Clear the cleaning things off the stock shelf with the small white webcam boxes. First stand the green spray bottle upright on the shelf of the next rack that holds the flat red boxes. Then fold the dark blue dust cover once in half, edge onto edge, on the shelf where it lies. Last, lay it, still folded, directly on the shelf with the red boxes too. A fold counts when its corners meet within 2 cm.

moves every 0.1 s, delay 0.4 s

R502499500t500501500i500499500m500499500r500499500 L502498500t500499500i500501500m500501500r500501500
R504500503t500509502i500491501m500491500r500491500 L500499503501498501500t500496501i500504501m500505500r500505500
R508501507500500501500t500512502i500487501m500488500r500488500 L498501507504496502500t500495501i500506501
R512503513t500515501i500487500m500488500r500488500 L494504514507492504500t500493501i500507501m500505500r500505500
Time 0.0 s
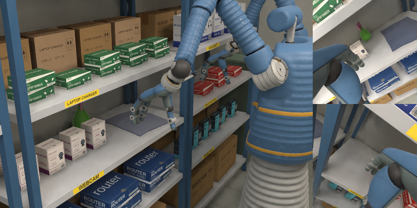C522 R596690849500600500417500556154t526483696i537667699m507668700r478668694e671527809 L496683653500600500583500444154t526517696i537333699m507332700r478331694e566538685

R516504517500499502500t500511500i500488500m500488500r500488500 L491506519510489505500m500505500r500505500
R519505521t500509499i500488500m500488500r500488500 L489507523512486506500t500497501i500501500m500501500
R522506525501499502500t500510500i500487500m500488500r500488500 L488509526513485507500t500492501i500503500m500502500r500503500
R525507528501499502500t500512500i500488500m500488500r500488500 L487509527514484508500t500499500i500500499m500502500
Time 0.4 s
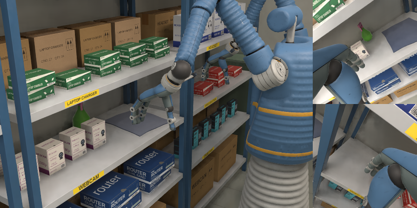C522 R598690851500600500417500556132t527496699i537653700m507656700r478656694e672528811 L495684655498600504585503448147t527511698i537340700m507338700r478337694e566538683

R527508531501499502500t500511500i500495500m500489500r500490500 L487510528514483508500i500499500
R528509532501499502500t500503500i500496500m500495500r500495500 L486511528515483508500i500498500
R528509533501499502500t500502500i500498500m500497500r500497500 L486511529515483508500
R528509533502499503500i500498500m500499500 L486511529515483508500
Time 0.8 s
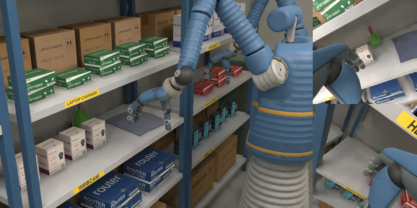C522 R604692858497600501416497554103t527510698i537636700m507640700r478640694e679530823 L490687664490598517592516464136t527504699i537344700m507341699r478341694e563539680

R528509533502499503500t500511500i500494500m500496500 L486512529515483508500
R529510532502498503500t500503500i500498500m500499500 L487512529515483508500e472528512
R530512531502498504500t500499500i500501500 L487512529515483508500
R530513531503497505500 L487513530515483508500
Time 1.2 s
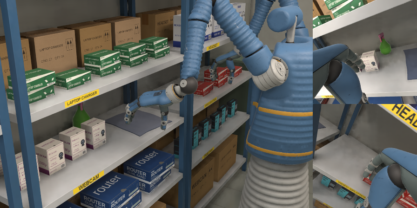C522 R611695867495600501415495553093t527515698i537633700m507634700r478634694e688532833 L485690673478593528595527484140t527508698i537342700m507342699r478341694e559542680

R530514530503496507500i500502500 L487513531515484508500
R529515528504495509500 L487513533515484508500
R529517525504494510500 L488512534515484508500
R526518522504494511500e562550533 L488513535515484508500
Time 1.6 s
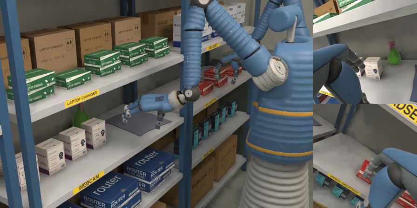C522 R622700880489599504414489550089t527518698i537632700m507632700r478634694e707541850 L478694685461584538592537512140t527508698i537342700m507342700r478341694e548552684

R523518518504494511500e551548527 L489513536515484507500
R520517514505494511500e536541521 L488514537515484507500
R518517510505494511500e524537519 L487514538515485507500
R516516509505494511500e516533517 L488514539515485507500
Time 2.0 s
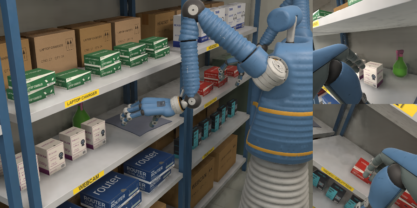C522 R629704888479597507413478544090t527517698i537632700m507633700r478634694e727552860 L473698695448574542585541533140t527508698i537342700m507342700r478341694e542560688

R516516509504494511500e509532517 L489514539516485507500
R516516509504493511500e503530518 L489514540516485507500
R516517509504493510500e496529519 L489514540515485507500
R516517509504493510500e493529519 L487513541515485507500
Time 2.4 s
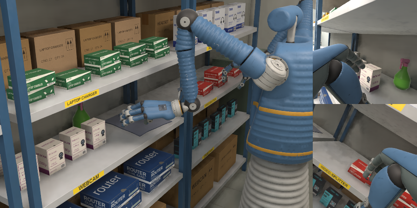C522 R635710893464593510414463535090t527517698i537632700m507633700r478634694e744568867 L469702708433562542572540556140t527508698i537342700m507342700r478341694e535572694

R515517509503494510500e489530520 L486513540515485507500
R514515508503494510500e490531519 L480514539515485508500
R513513507503494509500e495531516 L473514538515486507500
R511512506503495508500e497530514 L467513536514487507500
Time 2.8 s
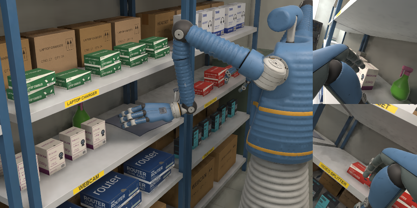C522 R639715897451586511417450525090t527517698i537632700m507633700r478634694e747577872 L464706722420548536556535576140t527508698i537342700m507342700r478341694e531586702

R509510506503496507500e497527512 L464512532513488506500
R507507504502497505500e495522510 L467509525511490505500
R506505503502498504500e495517508 L473507519509493504500
R504503501e495512506 L482503511506497502500
